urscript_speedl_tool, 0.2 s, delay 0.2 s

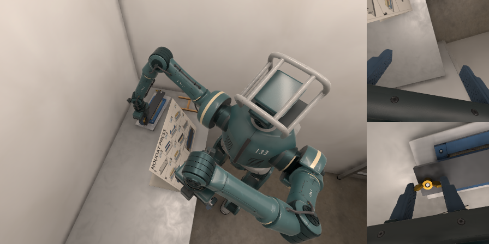R -243 992 672, 0 100 0, 38 0 93, 41. L 35 618 149, 0 100 0, 74 0 -67, 110. Base. Camera 1073, 0 83 55, 100 0 0

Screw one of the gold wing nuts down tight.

speedl(in_tool([0.002, -0.005, 0.003, -0.04, -0.01, 0.14]), a=5) # right
rq_move(184) # right
speedl(in_tool([0.000, 0.000, 0.000, 0.00, 0.00, 0.00]), a=5) # left
rq_move(0) # left
set_base([0.000, 0.000, 0.00])
